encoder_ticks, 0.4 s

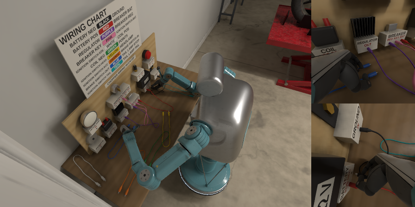R joints 38 11 -15 106 19 -98 142, 600 -161 855, 63 62 -47, -5 -57 -82, 1, tips 20 34 106, 18 56 108, 6 44 65. L joints 62 64 -69 104 69 -31 51, 552 227 830, 0 -57 -82, -100 0 0, 11, tips 18 -29 106, 18 -65 107, 6 -44 74. Torso joints 233. Base. Camera 15 678 1927, 35 -52 -78, -87 -49 -6
2480,2179,1877,3252,2265,931,3663,1,20,34,106,18,56,108,6,44,65,2753,2774,1265,3227,2832,1698,2634,11,18,-29,106,18,-65,107,6,-44,74,233,0,0,2048

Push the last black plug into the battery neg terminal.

2474,2184,1880,3245,2267,971,3644,0,21,39,104,19,51,106,6,45,63,2753,2774,1265,3227,2832,1698,2634,10,18,-29,106,18,-65,107,6,-44,74,233,0,0,2048
